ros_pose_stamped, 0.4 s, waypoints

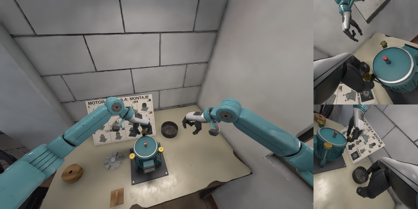R 469 -189 987, 0 1 -100, 75 66 0, 23, tips 15 20 124, 15 73 126, 6 43 74. L 484 56 957, 0 0 -100, -19 98 0, 18, tips 15 -24 124, 15 -70 125, 6 -44 71. Base. Camera 135 -3 1432, 77 -3 -63, -4 -100 0
right_pose: {position: {x: 0.4686, y: -0.1885, z: 0.9867}, orientation: {x: -0.413, y: -0.911, z: -0.002, w: 0.002}}
right_gripper: {position: 0.0231}
right_thumb: {thumb_x: 0.0149, thumb_y: 0.0202, thumb_z: 0.1241}
right_index: {index_x: 0.0154, index_y: 0.0733, index_z: 0.1256}
right_middle: {middle_x: 0.0059, middle_y: 0.0433, middle_z: 0.0740}
left_pose: {position: {x: 0.4843, y: 0.0561, z: 0.9574}, orientation: {x: 0.097, y: -0.995, z: 0.001, w: 0.001}}
left_gripper: {position: 0.0175}
left_thumb: {thumb_x: 0.0146, thumb_y: -0.0243, thumb_z: 0.1243}
left_index: {index_x: 0.0154, index_y: -0.0698, index_z: 0.1254}
left_middle: {middle_x: 0.0064, middle_y: -0.0439, middle_z: 0.0705}
base: {forward: 0.0000, left: 0.0000, turn_left: 0.000}

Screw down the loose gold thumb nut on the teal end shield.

right_pose: {position: {x: 0.4687, y: -0.1887, z: 0.9866}, orientation: {x: -0.413, y: -0.911, z: -0.002, w: 0.002}}
right_gripper: {position: 0.0229}
right_thumb: {thumb_x: 0.0150, thumb_y: 0.0200, thumb_z: 0.1241}
right_index: {index_x: 0.0153, index_y: 0.0733, index_z: 0.1256}
right_middle: {middle_x: 0.0058, middle_y: 0.0433, middle_z: 0.0742}
left_pose: {position: {x: 0.4859, y: 0.0576, z: 0.9585}, orientation: {x: 0.097, y: -0.995, z: 0.001, w: 0.001}}
left_gripper: {position: 0.0167}
left_thumb: {thumb_x: 0.0152, thumb_y: -0.0257, thumb_z: 0.1243}
left_index: {index_x: 0.0154, index_y: -0.0691, index_z: 0.1253}
left_middle: {middle_x: 0.0065, middle_y: -0.0438, middle_z: 0.0740}
base: {forward: 0.0000, left: -0.0001, turn_left: 0.000}
